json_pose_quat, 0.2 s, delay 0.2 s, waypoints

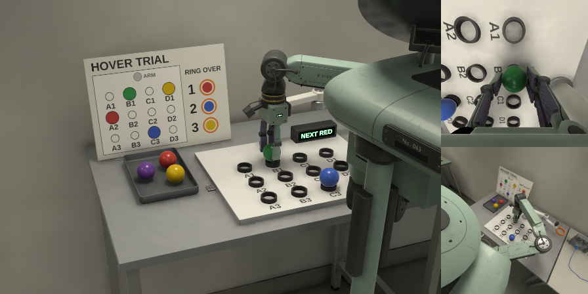R 670 -25 66, 1 0 -100, 99 -16 1, 46. Base. Camera -524 773 789, 79 -42 -45, -48 -88 -2
{"arm": {"position": [0.670, -0.025, 0.066], "rotation": [0.002, 0.762, 0.647, 0.003], "gripper": 0.046}, "base": [0.000, 0.000, 0.000]}

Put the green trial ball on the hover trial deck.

{"arm": {"position": [0.669, -0.026, 0.057], "gripper": 0.067}}
